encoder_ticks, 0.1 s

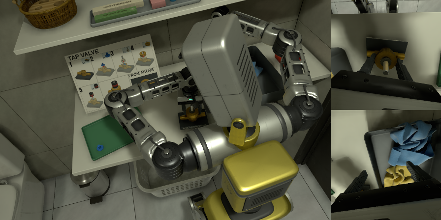R joints 100 28 -90 64 -84 98 -143, 559 -188 160, 0 0 -100, 0 -100 0, 110. L joints 92 23 -91 112 91 -89 -112, 360 35 69, 0 0 -100, 35 94 0, 55. Torso joints 391. Base. Camera -316 257 931, 64 -10 -76, -31 -94 -14
3189,2362,1026,2774,1093,3168,418,110,3093,2313,1007,3318,3087,1038,774,55,391,0,0,2048

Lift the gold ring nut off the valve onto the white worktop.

3190,2361,1027,2774,1093,3170,418,110,3096,2314,1008,3317,3091,1037,1086,45,391,0,0,2048
